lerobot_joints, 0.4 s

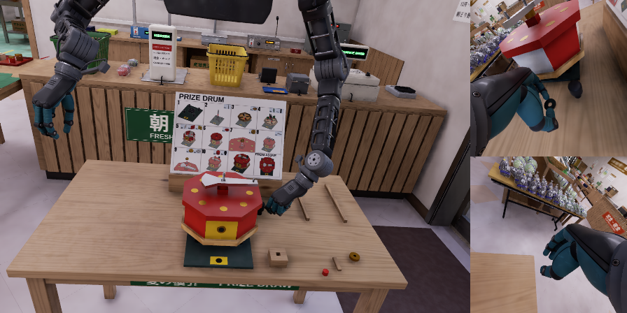R joints -24 50 -8 129 7 -70 62, 386 -341 1142, 0 0 -100, 92 -38 0, 22, tips 15 29 124, 24 66 126, 7 65 125, -10 41 66. L joints -23 30 -16 76 83 -37 -84, 227 273 849, -11 -8 -99, -60 80 0, 13, tips 17 -24 106, 19 -60 108, 6 -44 68, -10 -41 60. Torso joints 698. Base. Camera 1110 122 1516, -88 -1 -47, -7 99 10
{"right_j1.pos": -24.2, "right_j2.pos": 49.9, "right_j3.pos": -7.7, "right_j4.pos": 129.5, "right_j5.pos": 7.4, "right_j6.pos": -69.6, "right_j7.pos": 62.2, "right_grip.pos": 23, "right_thumb_x.pos": 15.1, "right_thumb_y.pos": 28.6, "right_thumb_z.pos": 124.2, "right_index_x.pos": 23.6, "right_index_y.pos": 65.7, "right_index_z.pos": 125.7, "right_middle_x.pos": 6.7, "right_middle_y.pos": 65.4, "right_middle_z.pos": 125.2, "right_ring_x.pos": -9.9, "right_ring_y.pos": 40.5, "right_ring_z.pos": 65.7, "left_j1.pos": -22.7, "left_j2.pos": 30.2, "left_j3.pos": -16.1, "left_j4.pos": 76.3, "left_j5.pos": 82.6, "left_j6.pos": -37.2, "left_j7.pos": -83.7, "left_grip.pos": 13, "left_thumb_x.pos": 17.0, "left_thumb_y.pos": -24.2, "left_thumb_z.pos": 106.5, "left_index_x.pos": 18.5, "left_index_y.pos": -59.9, "left_index_z.pos": 108.0, "left_middle_x.pos": 6.3, "left_middle_y.pos": -43.5, "left_middle_z.pos": 67.8, "left_ring_x.pos": -9.9, "left_ring_y.pos": -41.4, "left_ring_z.pos": 59.7, "t1.pos": 697.8, "forward.pos": 0.0, "left.pos": 0.0, "turn_left.pos": 0.0}

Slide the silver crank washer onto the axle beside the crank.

{"right_j1.pos": -24.2, "right_j2.pos": 49.8, "right_j3.pos": -7.8, "right_j4.pos": 129.5, "right_j5.pos": 7.3, "right_j6.pos": -69.6, "right_j7.pos": 62.2, "right_grip.pos": 23, "right_thumb_x.pos": 15.1, "right_thumb_y.pos": 28.7, "right_thumb_z.pos": 124.2, "right_index_x.pos": 23.6, "right_index_y.pos": 65.8, "right_index_z.pos": 125.7, "right_middle_x.pos": 6.7, "right_middle_y.pos": 65.4, "right_middle_z.pos": 125.1, "right_ring_x.pos": -9.9, "right_ring_y.pos": 39.7, "right_ring_z.pos": 65.3, "left_j1.pos": -23.9, "left_j2.pos": 31.3, "left_j3.pos": -15.9, "left_j4.pos": 78.8, "left_j5.pos": 81.8, "left_j6.pos": -37.2, "left_j7.pos": -81.6, "left_grip.pos": 10, "left_thumb_x.pos": 17.0, "left_thumb_y.pos": -25.1, "left_thumb_z.pos": 105.6, "left_index_x.pos": 19.0, "left_index_y.pos": -56.8, "left_index_z.pos": 106.7, "left_middle_x.pos": 6.3, "left_middle_y.pos": -43.5, "left_middle_z.pos": 68.4, "left_ring_x.pos": -9.9, "left_ring_y.pos": -41.4, "left_ring_z.pos": 59.6, "t1.pos": 697.8, "forward.pos": 0.0, "left.pos": 0.0, "turn_left.pos": 0.0}
